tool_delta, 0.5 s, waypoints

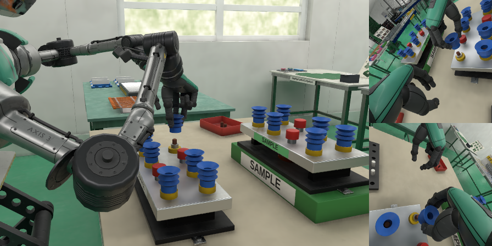R -25 213 831, 0 100 0, 38 0 93, 30, tips 15 23 124, 25 68 126, 6 68 125, -10 40 60, -21 40 54. L -65 210 996, 6 100 -3, -86 7 50, 24, tips 15 -27 125, 23 -66 125, 6 -67 125, -10 -40 66, -22 -39 59. Base. Camera 373, 0 26 97, 100 0 0

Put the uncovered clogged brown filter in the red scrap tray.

R418423484500501527485t504535487i497481493m499482492r500501497l500501497 L586421515500501514500t500500500i500500500m500500500r500500500l500500500 B500500500
